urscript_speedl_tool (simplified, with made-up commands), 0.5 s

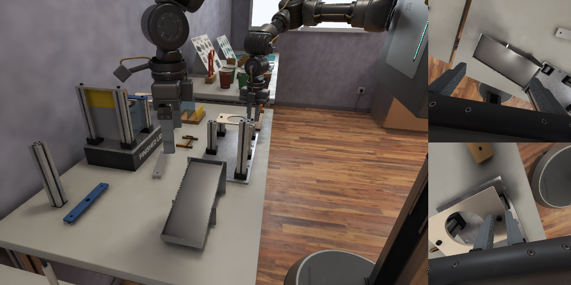R 162 396 961, 0 100 0, 90 0 -44, 20. L -86 236 480, 0 100 0, -1 0 100, 110. Base. Camera 1301, 0 47 88, 100 -1 0

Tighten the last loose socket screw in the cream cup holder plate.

right: speedl(in_tool([0.001, 0.000, 0.002, 0.00, 0.00, -2.17]), a=5)
right: rq_move(209)
left: speedl(in_tool([0.000, 0.000, 0.000, 0.00, 0.00, 0.00]), a=5)
left: rq_move(0)
set_base([0.000, 0.000, 0.000])
